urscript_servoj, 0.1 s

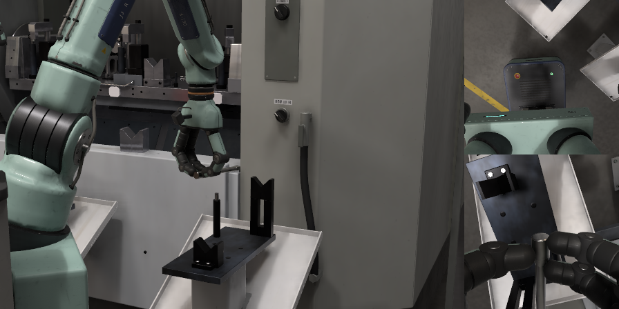R joints 29 5 -22 119 -29 49 -78, 311 -579 180, 0 0 -100, 90 43 0, 9, tips 0 -18 159, 15 14 160, -15 13 160. L joints -47 28 2 74 -52 114 102, 445 -73 491, 0 0 -100, 0 -100 0, 152, tips 0 92 177, 15 -91 178, -15 -91 178. Torso joints 436. Camera -1143 -122 556, 92 -34 -21, -34 -94 1
servoj([0.4990, 0.0815, -0.3813, 2.0827, -0.5107, 0.8526, -1.3545]) # right
rq_move(241) # right
set_thumb([0.000, -0.018, 0.159]) # right
set_index([0.015, 0.014, 0.160]) # right
set_middle([-0.015, 0.013, 0.160]) # right
servoj([-0.8161, 0.4839, 0.0351, 1.2960, -0.9035, 1.9934, 1.7808]) # left
rq_move(0) # left
set_thumb([0.000, 0.092, 0.177]) # left
set_index([0.015, -0.091, 0.178]) # left
set_middle([-0.015, -0.091, 0.178]) # left
set_torso([0.436])

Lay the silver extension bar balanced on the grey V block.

servoj([0.5063, 0.0900, -0.3772, 2.0874, -0.5066, 0.8360, -1.3483]) # right
rq_move(255) # right
set_thumb([0.000, -0.005, 0.151]) # right
set_index([0.015, 0.004, 0.154]) # right
set_middle([-0.015, 0.003, 0.155]) # right
servoj([-0.8137, 0.4826, 0.0353, 1.3083, -0.8953, 1.9776, 1.7897]) # left
set_torso([0.461])
